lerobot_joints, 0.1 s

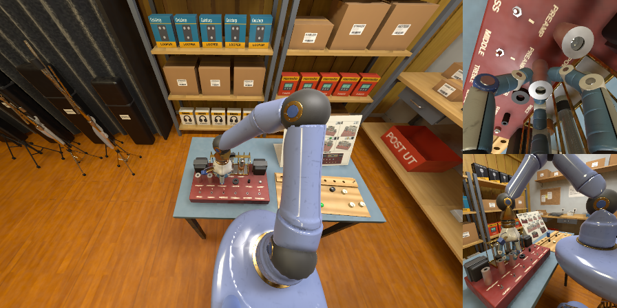R joints 7 37 43 120 -39 37 62, 403 197 102, -1 4 -100, 100 0 -1, 20, tips 0 -18 146, 17 10 146, -14 8 145. Torso joints 597. Base. Head 0 52. Camera 15 151 795, 61 0 -79, 0 -100 0
{"j1.pos": 7.3, "j2.pos": 37.3, "j3.pos": 43.2, "j4.pos": 120.1, "j5.pos": -39.0, "j6.pos": 36.8, "j7.pos": 61.8, "grip.pos": 14, "thumb_x.pos": 0.0, "thumb_y.pos": -18.4, "thumb_z.pos": 145.7, "index_x.pos": 17.0, "index_y.pos": 9.6, "index_z.pos": 145.7, "middle_x.pos": -13.8, "middle_y.pos": 8.1, "middle_z.pos": 144.7, "t1.pos": 597.4, "forward.pos": 0.0, "left.pos": 0.0, "turn_left.pos": 0.0, "pan.pos": 0.1, "tilt.pos": 52.1}

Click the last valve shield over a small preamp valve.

{"j1.pos": 7.8, "j2.pos": 36.8, "j3.pos": 43.5, "j4.pos": 120.4, "j5.pos": -38.6, "j6.pos": 36.9, "j7.pos": 61.5, "grip.pos": 4, "thumb_x.pos": 0.0, "thumb_y.pos": -2.9, "thumb_z.pos": 138.8, "index_x.pos": -3.8, "index_y.pos": -2.6, "index_z.pos": 133.5, "middle_x.pos": 4.7, "middle_y.pos": -2.1, "middle_z.pos": 133.9, "t1.pos": 597.5, "forward.pos": 0.1, "left.pos": 0.1, "turn_left.pos": 0.0, "pan.pos": 0.0, "tilt.pos": 52.1}
